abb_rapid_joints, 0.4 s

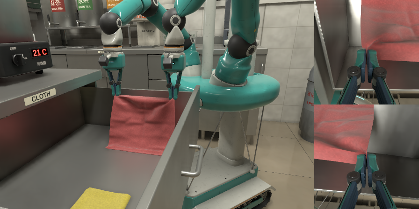R joints -30 62 62 -19 66 164, 556 76 788, 1 2 -100, 82 -57 0, 1. L joints 0 19 124 -31 41 -111, 406 229 787, 0 -1 -100, 70 -71 1, 2. Torso joints 409. Camera 781 811 990, -45 -83 -32, -88 48 -3
T_ROB_R: MoveAbsJ [-30.1,62.2,61.9,-18.5,66.2,163.6], vmax, fine, tool0;
T_ROB_R: g_MoveTo 1.4;
T_ROB_L: MoveAbsJ [-0.1,19.4,123.6,-30.9,41.0,-111.1], vmax, fine, tool0;
T_ROB_L: g_MoveTo 2.0;
Set_torso [409.4];

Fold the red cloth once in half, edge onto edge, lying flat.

T_ROB_R: MoveAbsJ [-32.0,57.4,57.4,-17.2,75.4,162.2], vmax, fine, tool0;
T_ROB_R: g_MoveTo 0.0;
T_ROB_L: MoveAbsJ [-5.2,11.7,118.7,-25.0,54.1,-114.6], vmax, fine, tool0;
T_ROB_L: g_MoveTo 0.1;
